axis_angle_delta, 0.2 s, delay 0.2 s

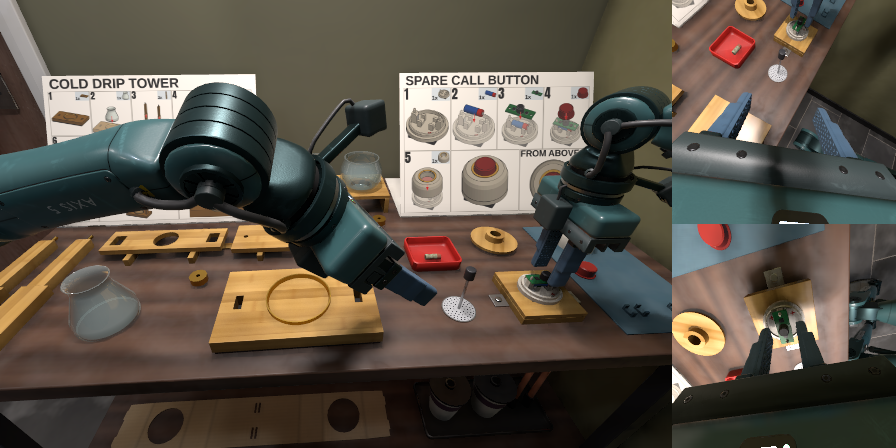R 438 -325 65, 0 0 -100, -100 1 0, 30. L 363 -80 148, 25 -66 -71, -94 -34 0, 78. Base. Camera 118 -4 365, 83 -4 -56, -4 -100 0

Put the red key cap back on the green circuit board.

right position: 0.0 0.0 0.9; rotation: 0.45 0.80 -0.39 0.1; gripper: 3.0
base: 0.0 0.0 0.0
